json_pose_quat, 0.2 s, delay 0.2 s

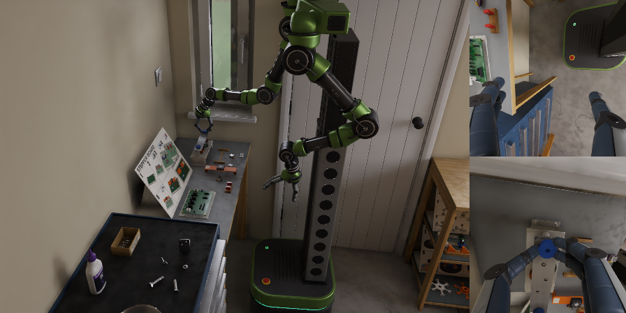R 553 -394 921, -6 1 -100, -99 -14 6, 19, tips 0 -21 145, 12 16 146, -12 15 146. L 115 201 927, 38 -10 -92, -92 9 -39, 126, tips 0 75 145, 12 -74 147, -12 -74 147. Base. Camera 201 1791 2083, 7 -85 -52, -100 -8 0
{"right": {"position": [0.553, -0.394, 0.921], "rotation": [0.017, 0.755, -0.655, -0.025], "gripper": 0.019, "thumb": [0.000, -0.021, 0.145], "index": [0.012, 0.016, 0.146], "middle": [-0.012, 0.015, 0.146]}, "left": {"position": [0.115, 0.201, 0.927], "rotation": [0.108, -0.655, 0.729, -0.169], "gripper": 0.126, "thumb": [0.000, 0.075, 0.145], "index": [0.012, -0.074, 0.147], "middle": [-0.012, -0.074, 0.147]}, "base": [0.000, 0.000, 0.000]}

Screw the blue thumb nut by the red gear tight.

{"right": {"position": [0.554, -0.394, 0.923], "rotation": [0.013, 0.664, -0.747, -0.014], "gripper": 0.005, "thumb": [0.000, -0.010, 0.142], "index": [0.012, 0.009, 0.143], "middle": [-0.012, 0.008, 0.144]}, "left": {"position": [0.114, 0.201, 0.927], "rotation": [0.108, -0.655, 0.729, -0.170]}}
